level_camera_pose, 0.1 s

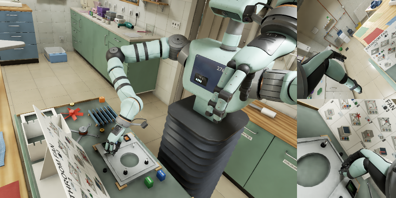R -58 607 580, 0 100 0, -63 0 -78, 7, tips 13 29 104, 18 49 105, 3 49 105. L 152 144 263, 0 100 0, 76 0 65, 81, tips 13 10 103, 18 -89 104, 3 -90 105. Base. Camera 1512, 7 51 86, 99 -14 0
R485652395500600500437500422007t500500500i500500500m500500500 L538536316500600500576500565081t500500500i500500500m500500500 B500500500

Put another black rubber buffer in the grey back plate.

R485653395500600500437500422000t500509497i499496499m501495498
